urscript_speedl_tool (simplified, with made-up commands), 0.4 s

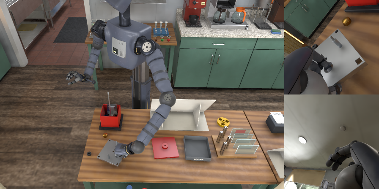R -532 988 1299, -49 -1 -87, 3 -100 -1, 26, tips 15 26 124, 24 68 125, 7 67 125, -10 40 66, -21 40 59. L -113 1170 783, -8 100 5, 88 9 -47, 14, tips 17 -28 124, 15 -69 125, 6 -45 63, -10 -43 56, -22 -42 51. Base. Camera 2000, 1 65 76, 100 -1 0

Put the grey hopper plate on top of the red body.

right: speedl(in_tool([0.000, 0.000, 0.000, 0.00, 0.00, 0.00]), a=5)
right: rq_move(184)
right: set_thumb([0.000, 0.000, 0.000])
right: set_index([0.000, 0.000, 0.000])
right: set_middle([0.000, 0.000, 0.000])
right: set_ring([0.000, 0.000, 0.000])
right: set_little([0.000, 0.000, 0.000])
left: speedl(in_tool([0.016, -0.035, -0.103, 0.07, -0.02, -0.16]), a=5)
left: rq_move(255)
left: set_thumb([0.000, 0.000, 0.000])
left: set_index([0.000, 0.000, 0.000])
left: set_middle([0.000, 0.000, 0.000])
left: set_ring([0.000, 0.000, 0.000])
left: set_little([0.000, 0.000, 0.000])
set_base([0.000, 0.000, 0.000])
